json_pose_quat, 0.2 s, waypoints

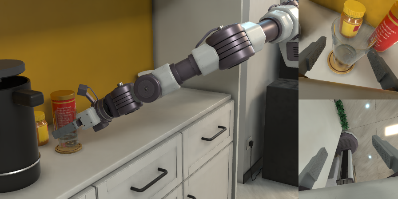R 543 -208 246, 0 0 -100, 0 -100 0, 104. L 548 732 64, 87 17 -47, 19 -98 0, 96. Camera -302 1515 484, 55 -78 -29, -82 -57 -3
{"right": {"position": [0.543, -0.208, 0.246], "rotation": [0.001, 1.000, 0.000, -0.002], "gripper": 0.104}, "left": {"position": [0.548, 0.732, 0.064], "rotation": [0.050, -0.854, -0.081, -0.512], "gripper": 0.096}}

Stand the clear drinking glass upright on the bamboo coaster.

{"right": {"position": [0.541, -0.209, 0.246], "rotation": [0.000, 1.000, 0.000, 0.000]}, "left": {"position": [0.507, 0.724, 0.082], "rotation": [0.049, -0.853, -0.081, -0.514], "gripper": 0.104}}
